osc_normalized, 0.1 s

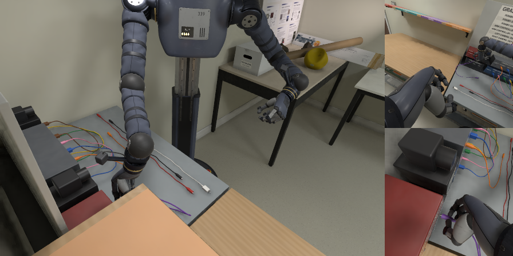R 658 -247 156, 57 1 -82, -68 -56 -48, 0, tips 17 35 106, 18 57 108, 7 44 67, -10 42 60, -21 40 54. L 359 254 294, -12 -75 -65, -99 16 -1, 13, tips 17 -27 107, 17 -67 108, 6 -44 74, -10 -40 66, -21 -39 60. Base. Camera 1105 -101 786, -80 10 -59, 8 99 6

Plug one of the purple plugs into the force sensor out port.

[0.002, -0.004, 0.003, 0.000, 0.000, 0.000, 1.00, 0.000, 0.000, 0.000, 0.000, 0.000, 0.000, 0.000, 0.000, 0.000, 0.000, 0.000, 0.000, 0.000, 0.000, 0.000, 0.000, 0.000, 0.000, 0.000, 0.000, 0.000, 0.72, 0.000, 0.000, 0.000, 0.000, 0.000, 0.000, 0.000, 0.000, 0.000, 0.000, 0.000, 0.000, 0.000, 0.000, 0.000, 0.000, 0.000, 0.000]
